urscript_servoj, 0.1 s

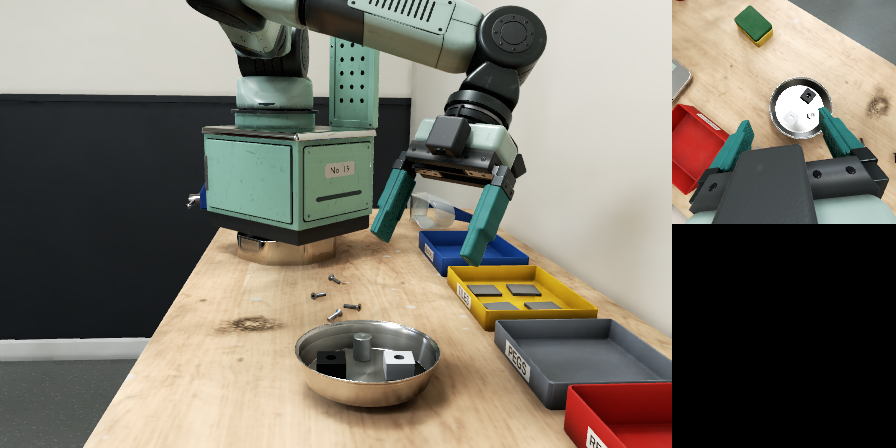R joints -35 80 73 90 73 -94 -56, 269 481 159, 56 -4 -83, 1 -100 5, 94. Camera 740 778 293, -73 -65 -22, -66 75 1
servoj([-0.6066, 1.3995, 1.2713, 1.5707, 1.2789, -1.6437, -0.9848])
rq_move(1)

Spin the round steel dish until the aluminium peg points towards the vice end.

halt
